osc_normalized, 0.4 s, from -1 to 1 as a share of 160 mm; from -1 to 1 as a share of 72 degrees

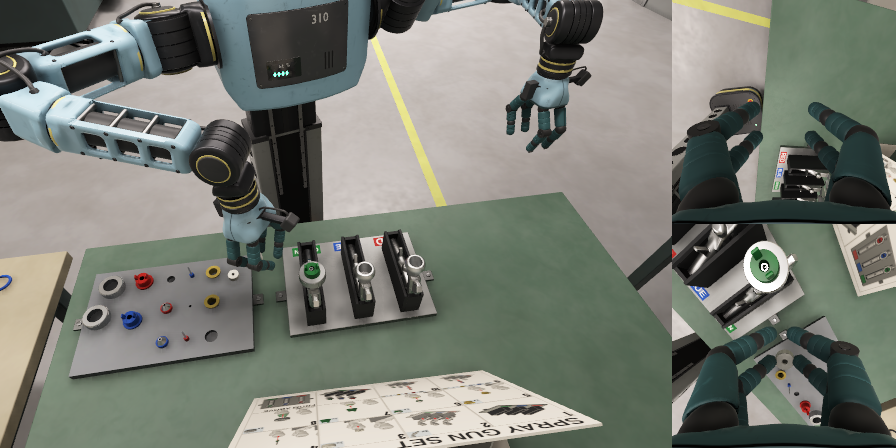R 425 -194 164, 10 9 -99, 69 -72 0, 9, tips 19 -15 129, 19 11 129, -19 18 130, -19 -16 131. L 381 400 216, 9 -1 -100, 99 -9 9, 49, tips 19 33 131, 19 -33 131, -19 -33 131, -19 33 131. Base. Camera 830 -237 715, -59 26 -77, 40 92 1

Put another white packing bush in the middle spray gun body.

[0.254, 0.514, 0.112, 0.000, 0.000, 0.000, 0.84, 0.000, 0.000, 0.000, 0.000, 0.000, 0.000, 0.000, 0.000, 0.000, 0.000, 0.000, 0.000, 0.000, 0.002, -0.001, 0.000, 0.000, 0.000, 0.12, 0.000, 0.000, 0.000, 0.000, 0.000, 0.000, 0.000, 0.000, 0.000, 0.000, 0.000, 0.000, 0.000, 0.000, 0.000]
